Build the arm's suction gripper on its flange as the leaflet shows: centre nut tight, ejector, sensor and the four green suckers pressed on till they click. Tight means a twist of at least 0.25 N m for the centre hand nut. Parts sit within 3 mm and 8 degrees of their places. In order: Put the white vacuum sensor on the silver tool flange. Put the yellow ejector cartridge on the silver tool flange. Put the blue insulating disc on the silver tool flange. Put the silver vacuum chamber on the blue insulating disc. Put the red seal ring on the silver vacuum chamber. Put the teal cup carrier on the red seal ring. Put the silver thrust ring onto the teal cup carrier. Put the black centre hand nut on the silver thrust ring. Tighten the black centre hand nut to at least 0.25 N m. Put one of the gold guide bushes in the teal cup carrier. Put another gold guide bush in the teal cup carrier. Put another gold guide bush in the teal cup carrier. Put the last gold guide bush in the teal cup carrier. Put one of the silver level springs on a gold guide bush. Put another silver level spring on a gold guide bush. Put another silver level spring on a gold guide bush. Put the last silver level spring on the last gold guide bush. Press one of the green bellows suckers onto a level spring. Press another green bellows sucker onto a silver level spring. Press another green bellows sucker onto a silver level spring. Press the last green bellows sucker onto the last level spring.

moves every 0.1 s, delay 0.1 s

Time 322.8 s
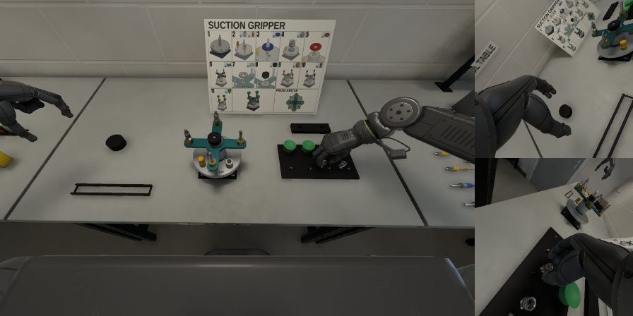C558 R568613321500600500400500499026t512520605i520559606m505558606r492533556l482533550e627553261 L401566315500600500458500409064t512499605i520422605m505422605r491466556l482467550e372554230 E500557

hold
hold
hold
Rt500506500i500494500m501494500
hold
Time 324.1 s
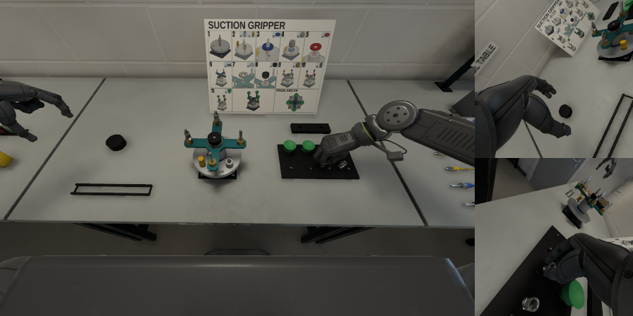C558 R568614321500600500400500499007t513528605i520546606m505549606r492533555l482533550e627553261 L401566315500600500458500409064t512499605i520422605m505422605r491466556l482467550e372554230 E500557

Ri500499499
Rr500500498l500500498
R500497499t499506498r500501498l500501498
R500494499
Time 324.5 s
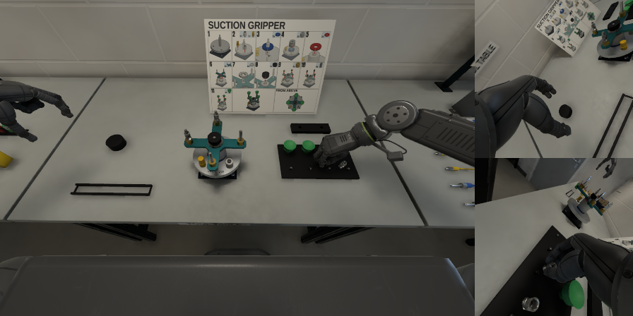C558 R568613321500600500400500499007t513529605i520547605m505550606r492534552l482533547e627553261 L401566315500600500458500409064t512499605i520422605m505422605r491466556l482467550e372554230 E500557

R497487499
R491479498
R479472496
R463468493
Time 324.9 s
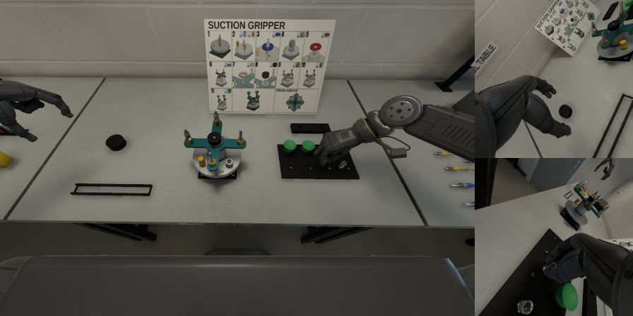C558 R565608321500600500400500499007t513529604i520547605m505550606r492534551l482534546e627552261 L401566315500600500458500409064t512499605i520422605m505422605r491466556l482467550e372554230 E500557

R449466491
R440468489m500495498
R436469488i499498500e486493534
R435470488t499507498m500494497r499501499l500500499e482490539
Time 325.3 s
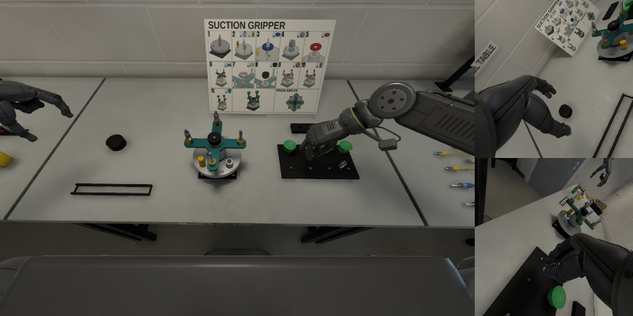C558 R548597318501600500400501499007t513529604i520547605m505550606r492534551l482534546e624551269 L401566315500600500458500409064t512499605i520422605m505422605r491466556l482467550e372554230 E500557

R434471487i499497499
R434471487m500495498
R434471487i500498499r500500499
R434471488
